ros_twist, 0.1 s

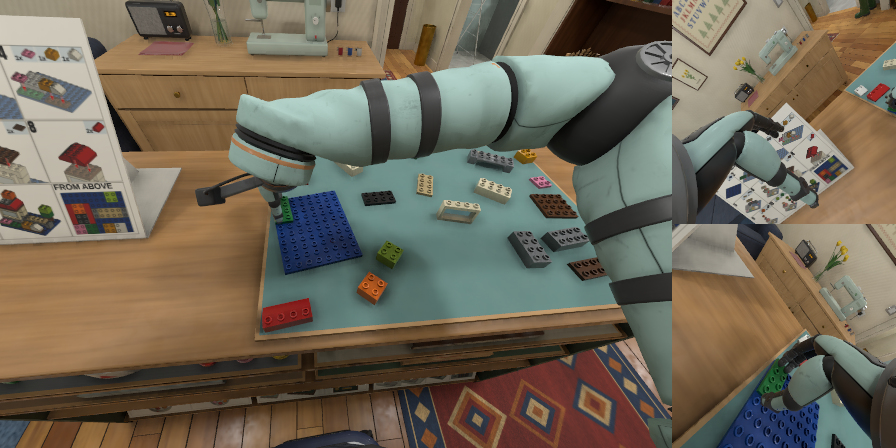R 549 34 48, 0 0 -100, 99 16 0, 41, tips 13 12 105, 17 66 105, 3 66 106. L 503 278 332, 0 0 -100, -100 0 0, 81, tips 13 10 103, 18 -89 104, 3 -90 105. Base. Head -9 32. Camera 249 -12 350, 63 -13 -77, -14 -99 5

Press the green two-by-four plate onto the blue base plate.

right_twist: {linear: {x: 0.042, y: -0.024, z: -0.008}, angular: {x: 0.00, y: 0.01, z: -0.08}}
right_gripper: {position: 0.038}
right_thumb: {thumb_x: 0.000, thumb_y: 0.000, thumb_z: 0.000}
right_index: {index_x: 0.000, index_y: 0.000, index_z: 0.000}
right_middle: {middle_x: 0.000, middle_y: 0.000, middle_z: 0.000}
left_twist: {linear: {x: 0.000, y: 0.000, z: 0.000}, angular: {x: 0.00, y: 0.00, z: 0.00}}
left_gripper: {position: 0.081}
left_thumb: {thumb_x: 0.000, thumb_y: 0.000, thumb_z: 0.000}
left_index: {index_x: 0.000, index_y: 0.000, index_z: 0.000}
left_middle: {middle_x: 0.000, middle_y: 0.000, middle_z: 0.000}
cmd_vel: {linear: {x: 0.000, y: 0.000}, angular: {z: 0.00}}
head: {pan: 0.00, tilt: 0.00}
